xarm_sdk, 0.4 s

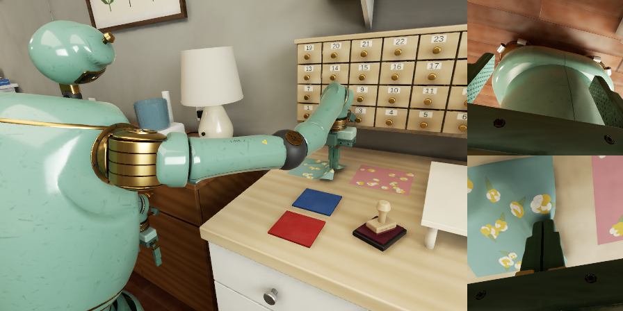R 678 -434 830, 1 -1 -100, -2 -100 1, 0. L 286 89 535, 0 0 -100, 0 -100 0, 110. Camera -144 -673 1212, 73 57 -37, 58 -81 -9
right.set_servo_cartesian([678.4, -433.6, 830.0, 179.4, -0.7, -1.2])
right.set_gripper_position(2)
left.set_servo_cartesian([286.1, 88.5, 534.9, -180.0, 0.1, 0.0])
left.set_gripper_position(850)

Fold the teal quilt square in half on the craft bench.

right.set_servo_cartesian([678.8, -407.9, 859.4, 177.8, -0.6, -1.2])
right.set_gripper_position(0)
left.set_servo_cartesian([285.9, 88.4, 534.8, -180.0, 0.1, 0.0])
